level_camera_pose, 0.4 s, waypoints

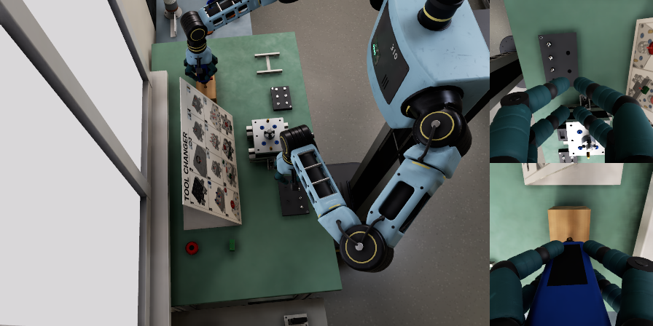R -174 1107 842, -1 100 -1, -100 -1 -9, 19, tips 20 -15 127, 19 20 130, -19 24 130, -19 -27 130. L 107 1073 441, 0 100 -1, -100 0 -1, 3, tips 19 10 131, 19 -10 131, -19 -9 131, -19 10 131. Base. Camera 2106, -2 91 41, 100 2 0
R457777461499600499400499491019t500500500i500500500m500500500r500500500 L527768360500600499400500499003t500500500i500500500m500500500r500500500 B500500500

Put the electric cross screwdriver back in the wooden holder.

R457779461499600499400499491005t499512495i500466479m500462479r500540480
